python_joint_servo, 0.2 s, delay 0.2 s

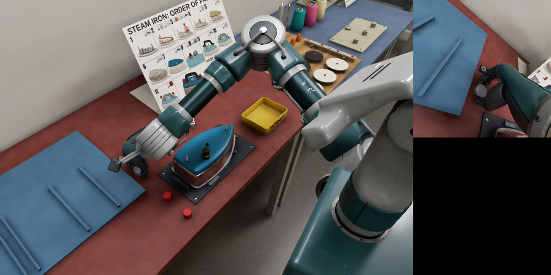R joints 112 24 -121 107 -116 69 -75, 566 -30 16, 0 0 -100, 97 -25 0, 25, tips 14 27 124, 23 66 125, 6 67 125, -10 43 56, -21 42 51. Torso joints 556. Base. Camera 113 308 707, 38 -57 -72, -83 -56 0
arm.servo_j([1.956, 0.427, -2.114, 1.865, -2.022, 1.199, -1.317])
arm.gripper.move(0.025)
arm.move_thumb(0.014, 0.027, 0.124)
arm.move_index(0.023, 0.066, 0.125)
arm.move_middle(0.006, 0.067, 0.125)
arm.move_ring(-0.010, 0.043, 0.056)
arm.move_little(-0.021, 0.042, 0.051)
torso.move(0.556)
base.move(0.000, 0.000, 0.000)

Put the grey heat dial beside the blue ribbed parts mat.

arm.servo_j([1.951, 0.427, -2.117, 1.862, -2.027, 1.197, -1.316])
arm.gripper.move(0.010)
arm.move_thumb(0.015, 0.048, 0.117)
arm.move_index(0.022, 0.056, 0.122)
arm.move_middle(0.005, 0.055, 0.121)
arm.move_little(-0.021, 0.041, 0.052)
